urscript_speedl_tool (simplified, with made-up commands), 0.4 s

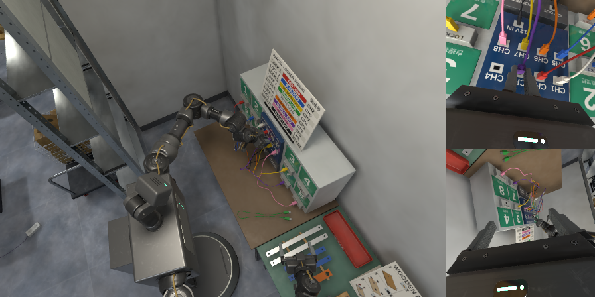R 181 1244 222, -3 57 82, -100 0 -4, 110. L 109 1317 796, 62 73 28, -42 1 91, 15. Base. Camera 1643, -9 86 49, 100 10 0

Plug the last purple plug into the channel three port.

right: speedl(in_tool([0.000, 0.000, 0.000, 0.00, 0.00, 0.00]), a=5)
right: rq_move(0)
left: speedl(in_tool([-0.010, -0.001, 0.008, 0.00, 0.00, 0.00]), a=5)
left: rq_move(255)
set_base([0.000, 0.000, 0.000])
